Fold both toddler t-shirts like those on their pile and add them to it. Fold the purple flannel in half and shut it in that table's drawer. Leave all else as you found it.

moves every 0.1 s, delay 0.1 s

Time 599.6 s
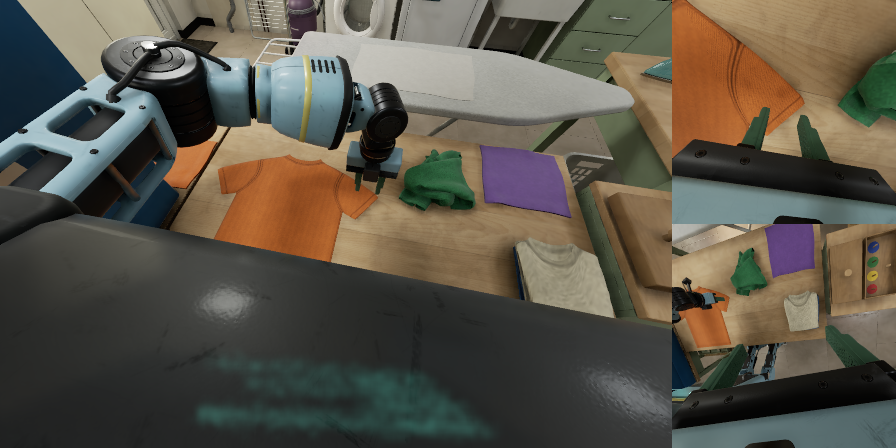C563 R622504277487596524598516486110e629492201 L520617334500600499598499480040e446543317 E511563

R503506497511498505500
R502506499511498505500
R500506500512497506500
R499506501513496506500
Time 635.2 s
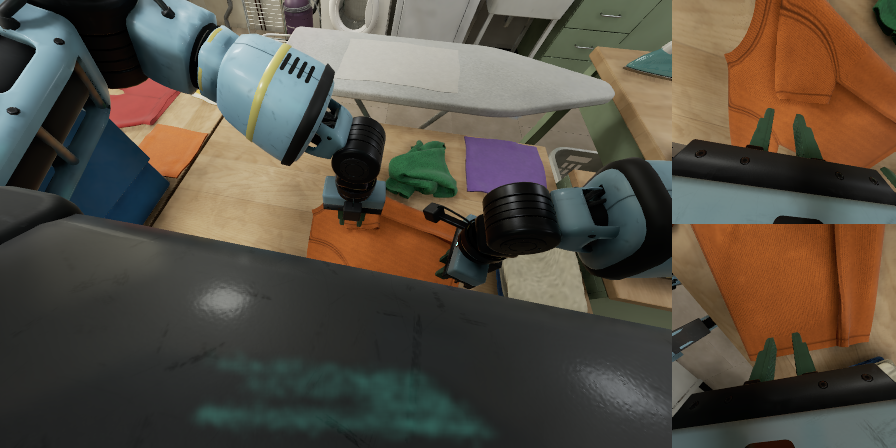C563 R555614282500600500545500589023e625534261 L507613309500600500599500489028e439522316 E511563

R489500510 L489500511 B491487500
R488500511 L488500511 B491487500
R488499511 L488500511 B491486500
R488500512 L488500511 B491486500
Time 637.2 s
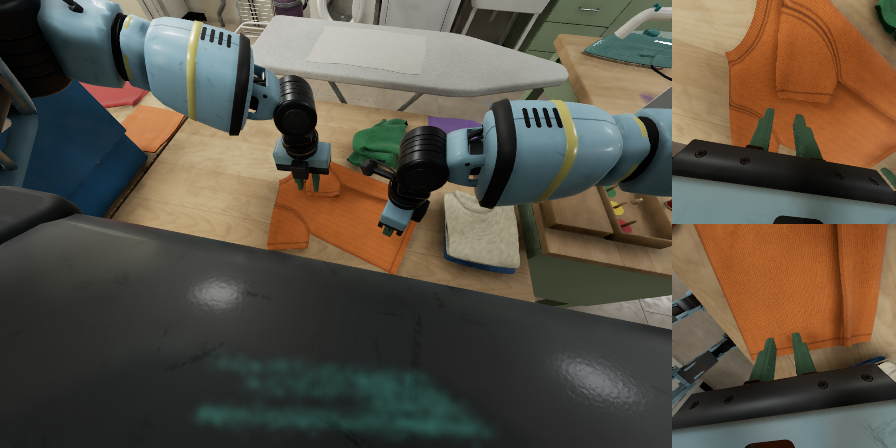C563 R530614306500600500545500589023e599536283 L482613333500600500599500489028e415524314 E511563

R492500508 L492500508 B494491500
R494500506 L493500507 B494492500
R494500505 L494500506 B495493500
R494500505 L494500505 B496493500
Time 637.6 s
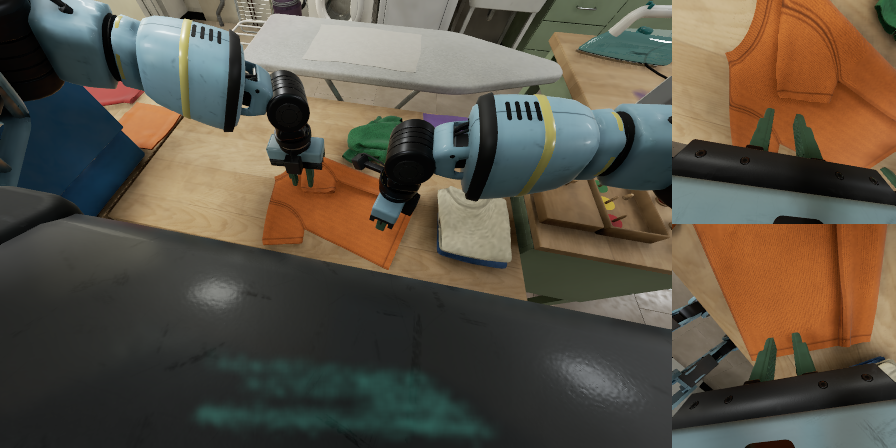C563 R526614310500600500545500589023e596537285 L478613336500600500599500489028e413524313 E511563

R495500505 L495500505 B496494500
R496500505 L496500504 B497495500
R496500503 L497500503 B497496500
R497500503 L497500503 B498497500
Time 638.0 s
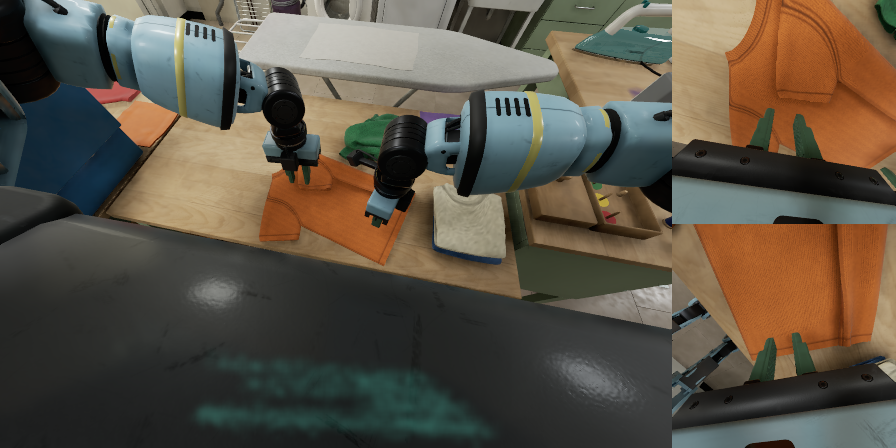C563 R524614312500600500545500589023e593537286 L476613338500600500599500489028e411524313 E511563

R498500502 L498500502 B499498500
L499500501
hold
R500500501
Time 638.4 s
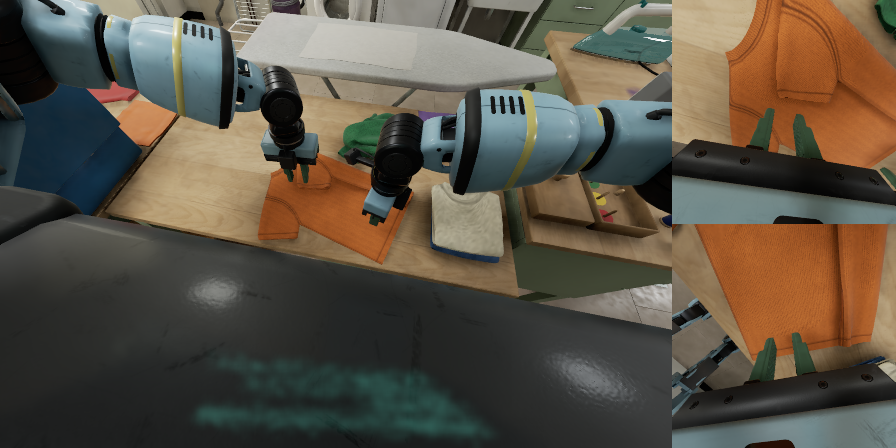C563 R523614312500600500545500589023e592537287 L475613339500600500599500489028e411525313 E511563

hold
L500500500
hold
hold
R500500499 L498500498500504500500
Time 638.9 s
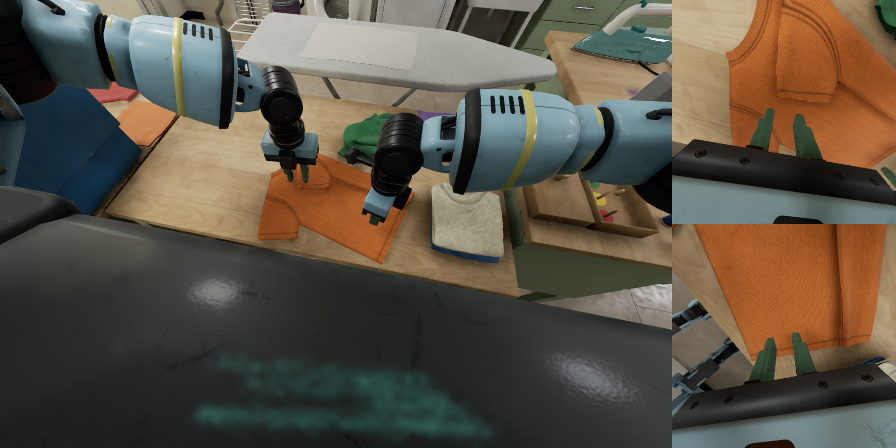C563 R523614313500600500545500589023e592537287 L475613339500600500599500489028e411525313 E511563

R500500497 L497500495500508500500
R501500496 L496500493500511500500
R501501496 L495500493500512500500
R501501495 L495500492500513500500
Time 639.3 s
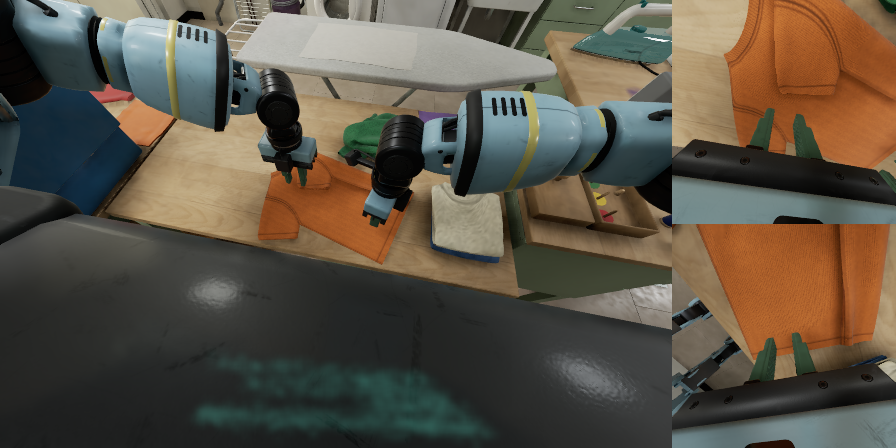C563 R524614311500600501545500589023e593537286 L474613337500600500597500476028e409525312 E511563

R501501494 L494500490500515500500
R502501493 L493501490500516500500
R502501493 L493501489500516500500e494496497
R502501493 L494501488500517500500e494497497
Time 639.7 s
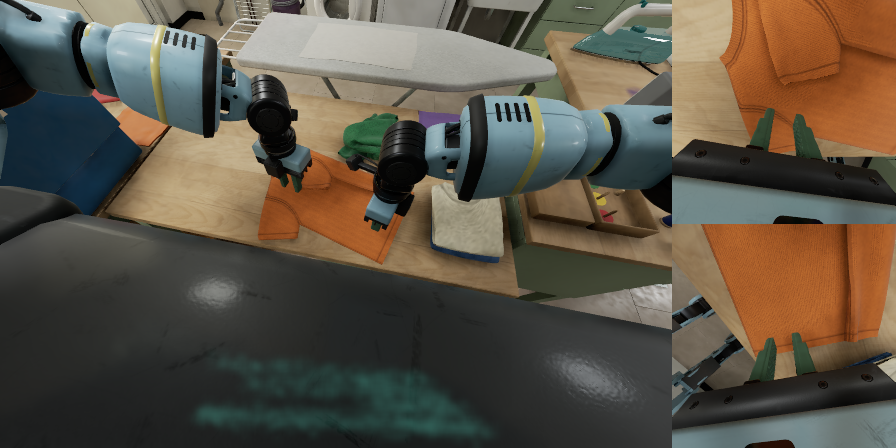C563 R524615309500600501545500589023e594537286 L471613333500600500589500455028e406525311 E511563

R502501493 L494500489500518500500e493500497
R501501493 L493501488500518500500e491499496
R501501493 L492501488500518500500
R501501493 L493501489500518500500
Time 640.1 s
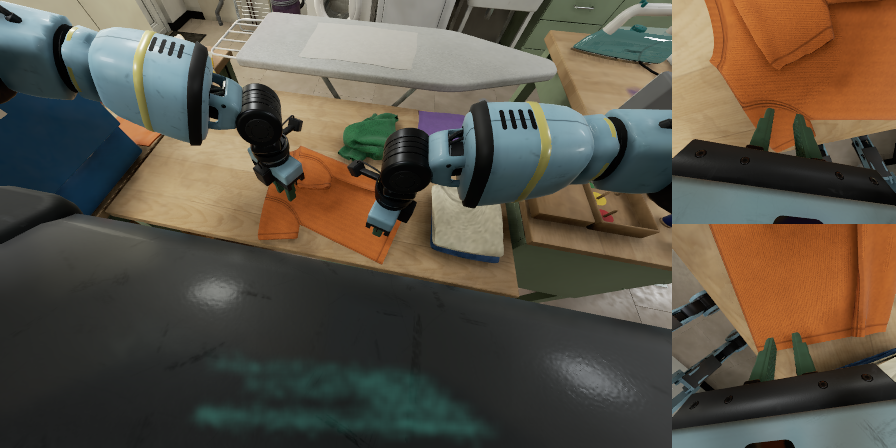C563 R525615306500600501545499589023e596538285 L468614328500600500574500433028e402524310 E511563

R501503492499499500500 L493503488499518501500
R501501493 L493502489500518500500
R502501494 L494501490500517500500
R501501494 L494500490500517500500
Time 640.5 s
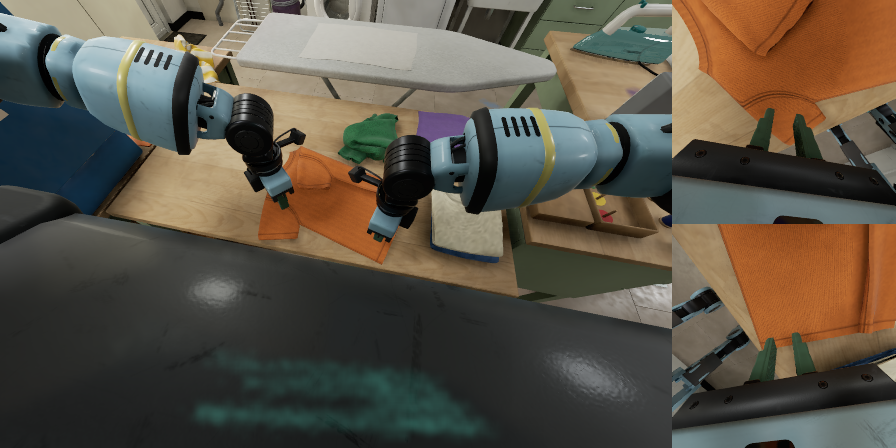C563 R525616303500600500544500590023e596538285 L465615323500600500553500415028e398525308 E511563

R501502495 L494500490500517500500
R501502495 L494501491500516500500e491508496
R500502495 L495502490500516500500e490510496
R500502495 L494503490500517500500e492505496
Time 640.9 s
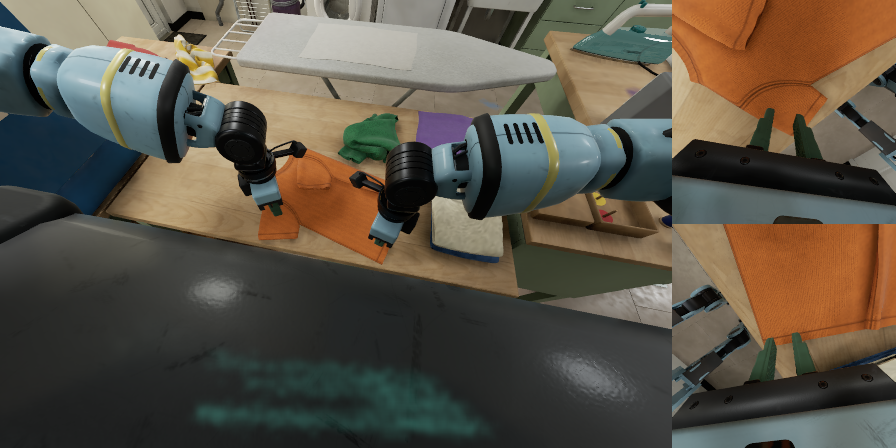C563 R526617300500600500544500590023e597538284 L463615318500600500530500405028e395526306 E511563

R501502495 L495503490500518500500e494500497
R501502494 L495504489500518500500
R501502494 L494504490500518500500
R500501496 L494502491500518500500
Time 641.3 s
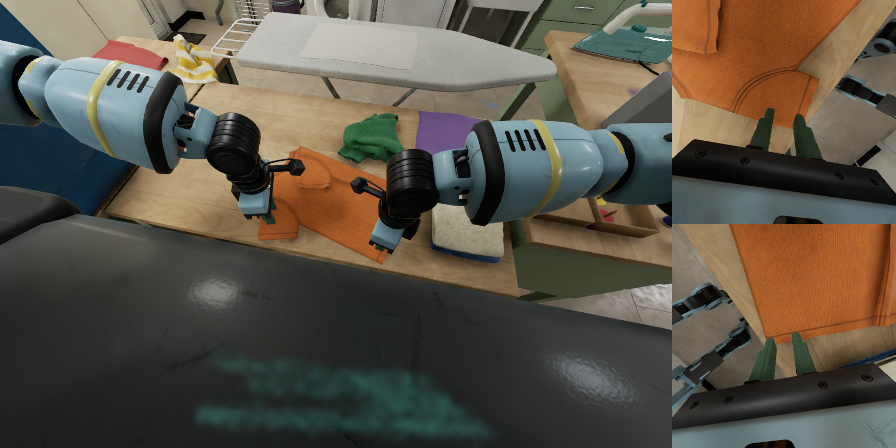C563 R526617298500600500544500590023e598539284 L461616314500600500507500400028e392527304 E511563

R500502496 L494504491500517500500e493506496
R500503495 L495504491500517500500e493509496
R500503495 L495504492500516500500e493508496
R501503495 L495504492500515501500
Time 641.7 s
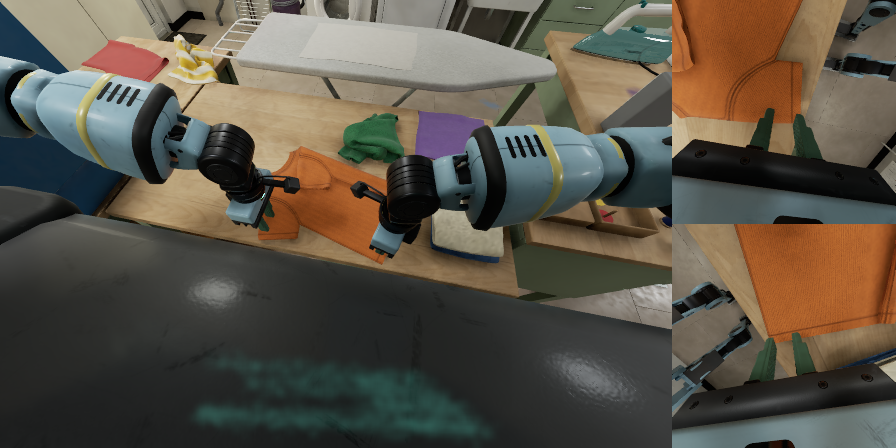C563 R526618296500600500544500590023e598539284 L458618310500600500477500403028e389529303 E511563

R501502497 L496504493500513501500
R501502498 L497503494500512500500
R500501498 L497502495500510500500
L498501497500505500500
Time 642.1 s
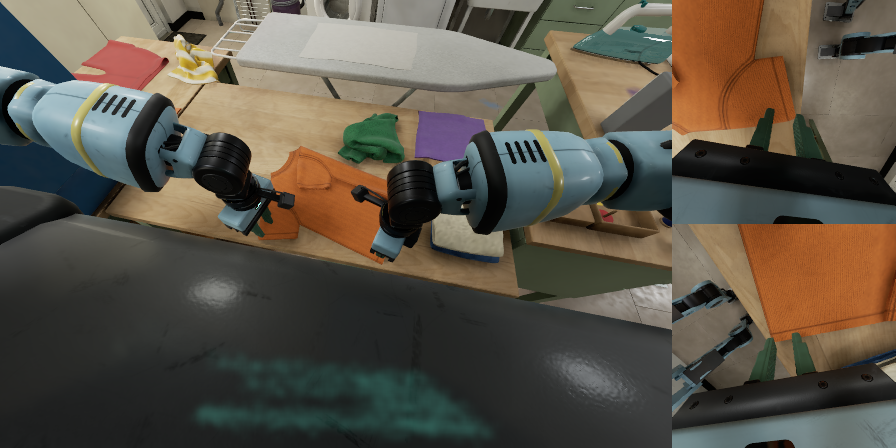C563 R526619294500600500544500590023e599540283 L456619307500600500458500409028e387531302 E511563

hold
hold
R500504499 L499504501500501500500
R499507499500501500500 L498507501
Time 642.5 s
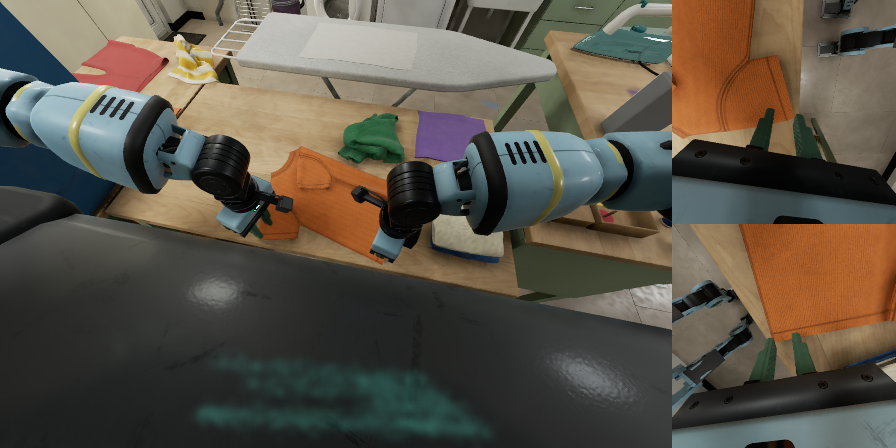C563 R526619294500600500544500590023e599540283 L456619307500600500456500410028e387531301 E511563

R499509499 L498509501
R499509499 L498509502e498509499
R499509499500501500500 L498509501500501500500e496512498
R499508500 L499508501e496512498
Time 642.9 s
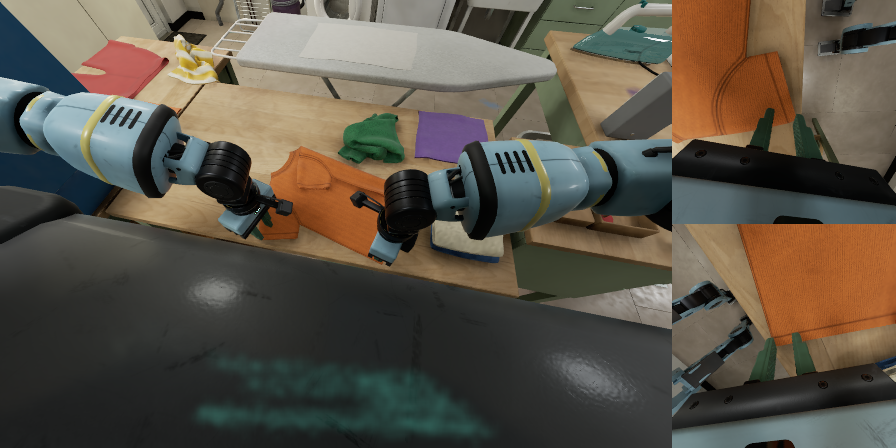C563 R526623294500600500545500589023e598543284 L455623307500600500455500411028e386534301 E511563

R500507499 L499508501e500507500
R501506499 L500506501
R501506500 L500505500
R500505500 L500505500
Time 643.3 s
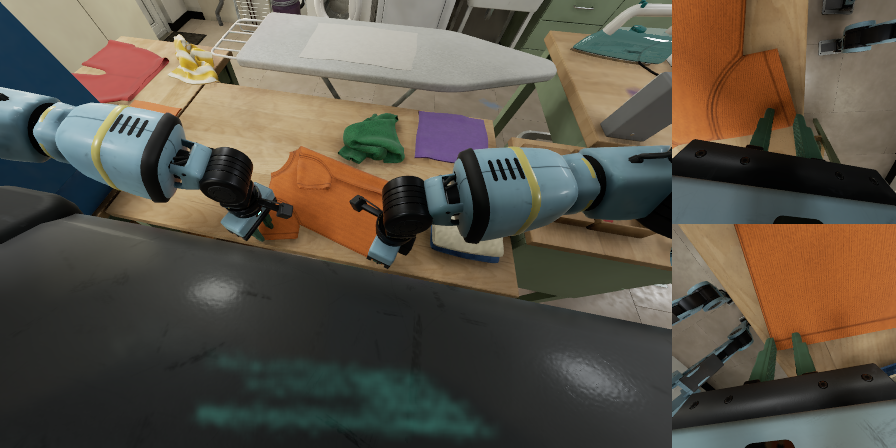C563 R526626293500600500546500589023e598545284 L455626307500600500454500411028e386537301 E511563

R499504500 L500504500
R499503500 L500503500
hold
L500502500
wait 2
R500502500500500500497 L500502500500500500497
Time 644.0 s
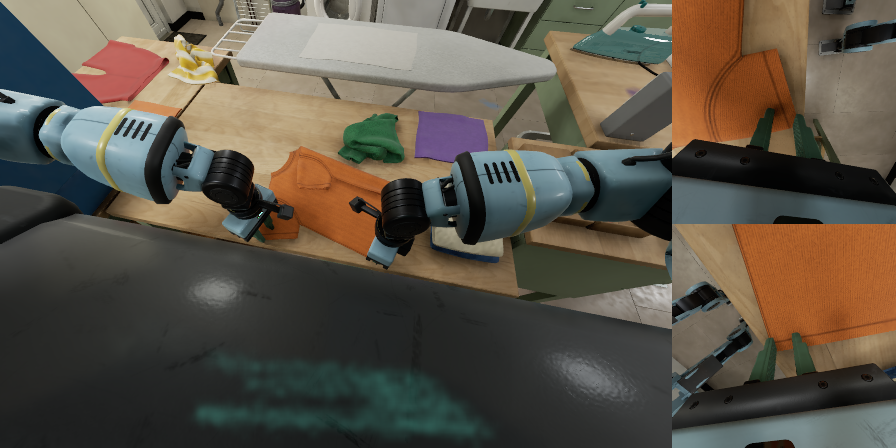C563 R526628294500600500546500589023e597546284 L455628308500600500454500411028e386538302 E511563

hold
R500502500500500500497 L500502500500500500497
hold
R500502500499500500497 L500502500500500500497
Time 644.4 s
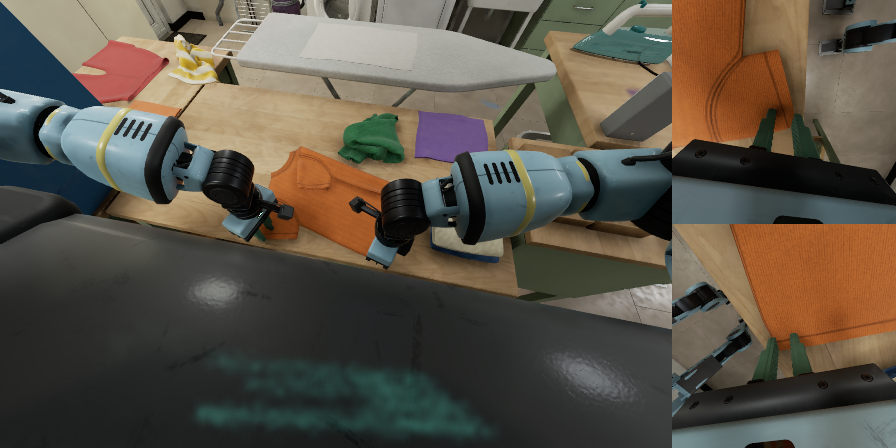C563 R526628294500600501546499589018e597545284 L455628308500600500454500411023e386538302 E511563

hold
R500502500500500500497 L500502500500500500497
hold
R500502499499500500497 L500502500500500500497
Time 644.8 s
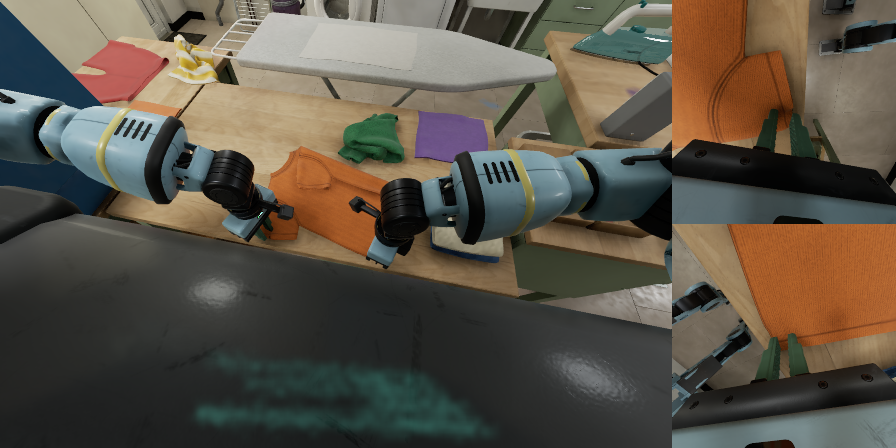C563 R526628294501600501546499589013e597545284 L455628308500600500454500411018e386538302 E511563

hold
R500502500500500501497 L500502500500500500497
hold
R500502499500500500497 L500502500499500500497
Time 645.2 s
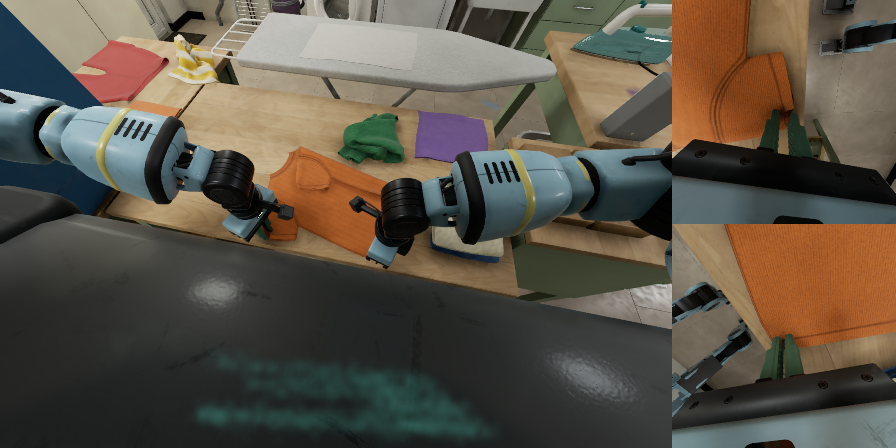C563 R526628294500600500546500589005e597546284 L455628308500600500454500411013e386538302 E511563

Re497497502
L499502500500500500497
hold
L499502500500500500497
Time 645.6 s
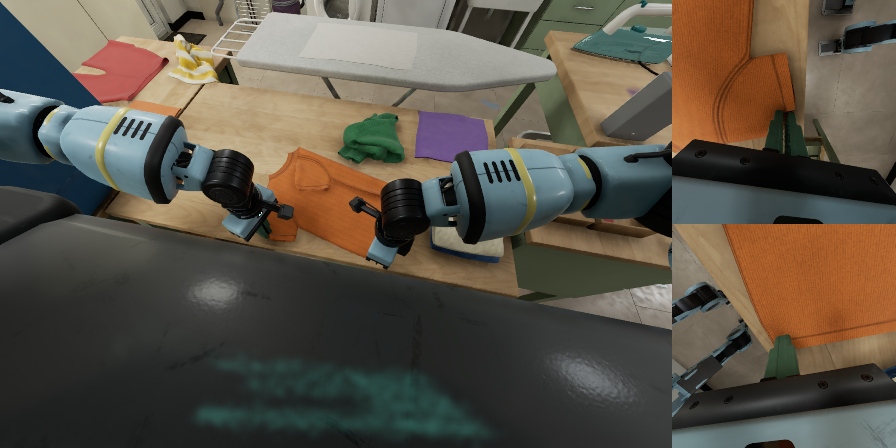C563 R526627294500600501546499589000e597544284 L455627307500600500454500411005e386538302 E511563

hold
hold
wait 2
L500502500500500500507
hold
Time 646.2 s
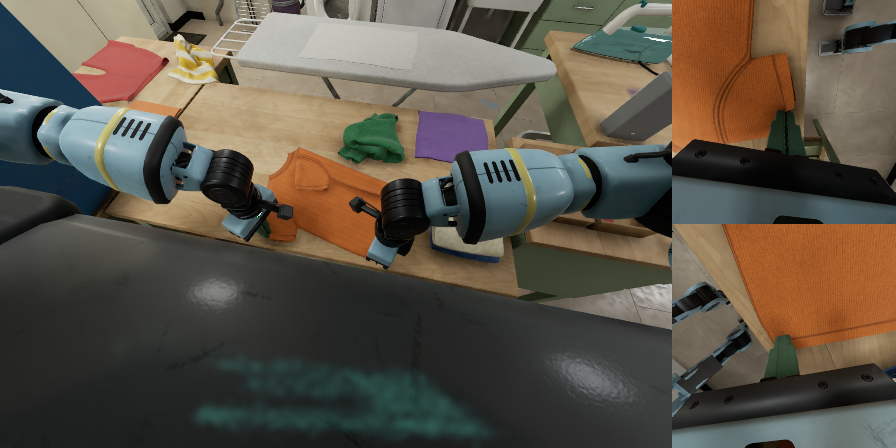C563 R526627294500600501546499589000e597544284 L455627308500600500454500411002e386538301 E511563

L500502500500500500507
hold
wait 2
R500500500499500500532 L500499500500500500538
R500497499 L500496500
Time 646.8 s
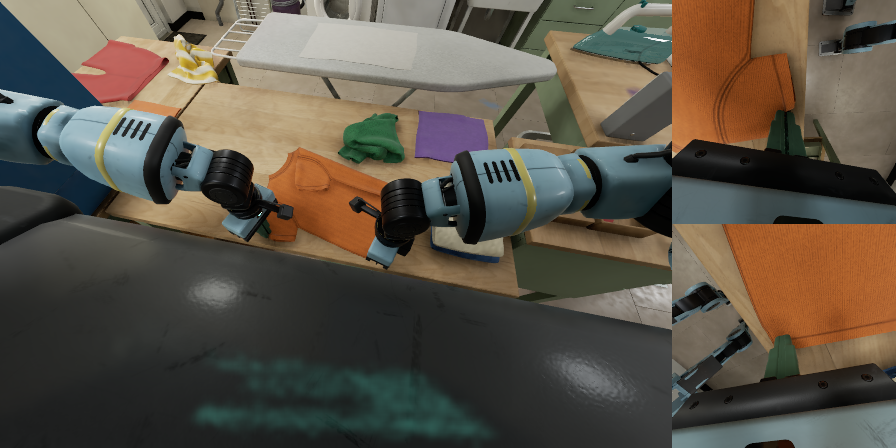C563 R526627294500600500546499589000e597544284 L455627308500600500454500411008e386538301 E511563

R501495500 L500494500
R501494500 L500493499
R500494501 L500494500
R499495502 L501496501
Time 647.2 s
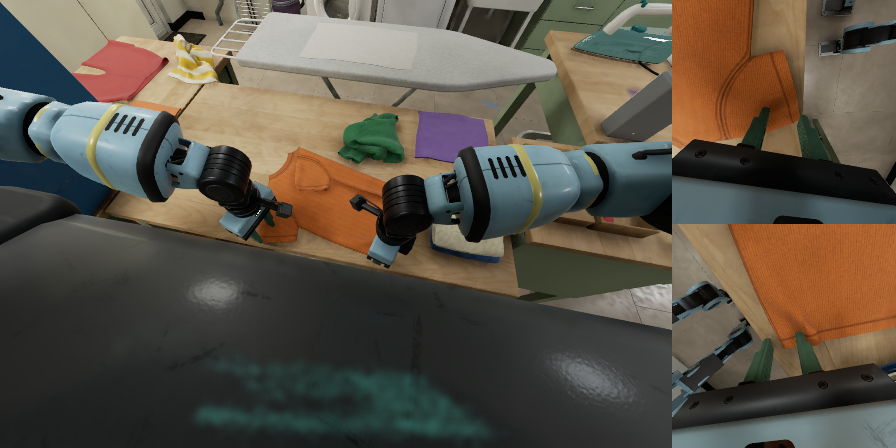C563 R526625293500600500546500589032e597543284 L455625307500600500454500411040e385537301 E511563

R500496503 L502497501
L502498501
R501499501 L501499501
hold
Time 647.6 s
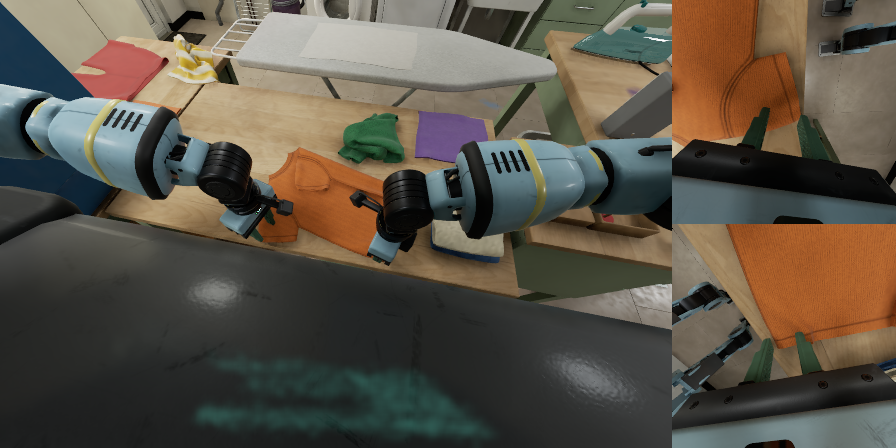C563 R526624294500600500546500589032e597542284 L456623308500600500454500411040e386536301 E511563

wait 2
R500502500 L500502500
R500504501 L500504500
R500505501 L500505500
R501506501 L501506500
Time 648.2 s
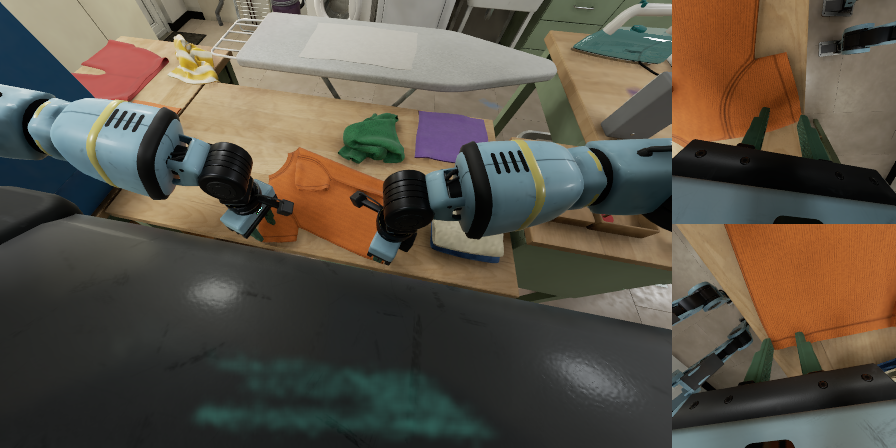C563 R526624295500600500546500589032e597543284 L456624308500600500454500411040e386536301 E511563

R501507501 L501506500
R501506501 L500506500
R500505501 L500505500
R500504500 L500504500
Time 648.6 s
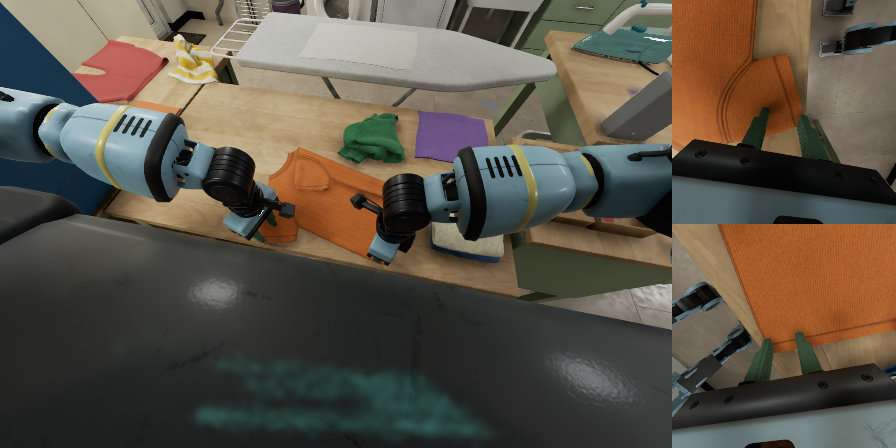C563 R526627295500600500546500589032e597544284 L456627308500600500454500411040e387538302 E511563

R500503500 L500503500
hold
hold
R500503500500500500497 L500502500500500500497
hold
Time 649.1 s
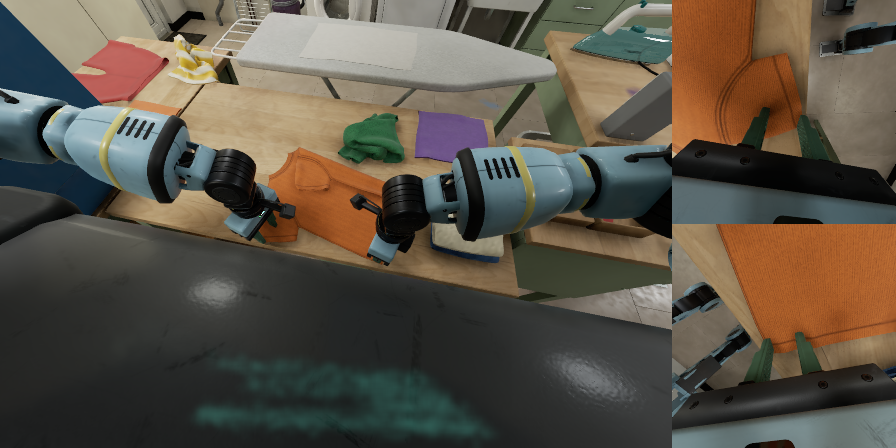C563 R526627295500600500546500589032e597545284 L456627308500600500454500411040e387538302 E511563

hold
R500503500500500500497 L500502501500500500497
hold
R500503500499500500497 L500502501500500500497
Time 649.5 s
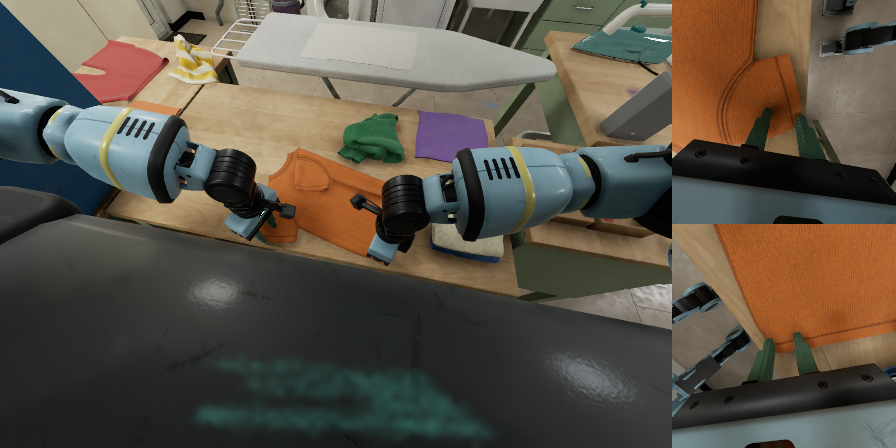C563 R526627295501600501546499589027e597545284 L456627308500600500454500411034e387538302 E511563

hold
R500503500500500501497 L500502500500500500497
hold
R500503499500500500497 L499502500500500500497
